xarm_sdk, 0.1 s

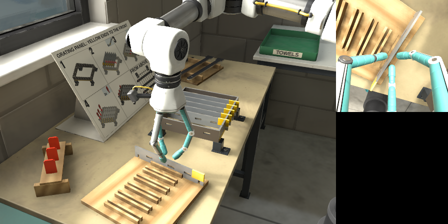R 458 74 61, 0 0 -100, -12 -99 0, 22, tips 0 -18 199, 15 9 200, -15 9 199. Base. Camera 160 676 569, 39 -78 -49, -90 -45 0
arm.set_servo_cartesian([458.1, 74.3, 61.0, 179.7, 0.0, -6.9])
arm.set_gripper_position(108)
arm.move_thumb(0.0, -17.5, 199.4)
arm.move_index(15.3, 8.6, 199.8)
arm.move_middle(-15.3, 8.6, 199.3)
base.move(0.0, 0.0, 0.0)

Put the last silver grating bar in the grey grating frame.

arm.set_servo_cartesian([459.2, 74.5, 50.7, 179.7, 0.0, -6.9])
arm.move_thumb(0.0, -17.5, 199.5)
arm.move_index(15.3, 9.0, 199.3)
arm.move_middle(-15.3, 8.4, 199.4)
base.move(0.0, 0.1, 0.0)
